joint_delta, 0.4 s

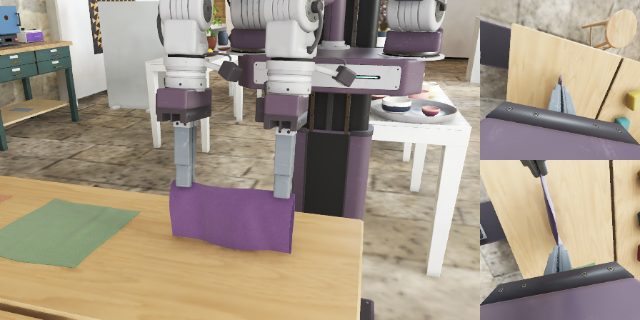R joints -2 54 76 0 41 91, 566 -174 110, 15 0 -99, 99 1 15, 2. L joints -23 63 57 -4 52 -64, 565 -14 110, 15 0 -99, 99 1 15, 2. Torso joints 778. Camera 1159 91 376, -90 -26 -34, -28 96 -1

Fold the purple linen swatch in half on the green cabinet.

R499498603500434501502 L486486617512431512502
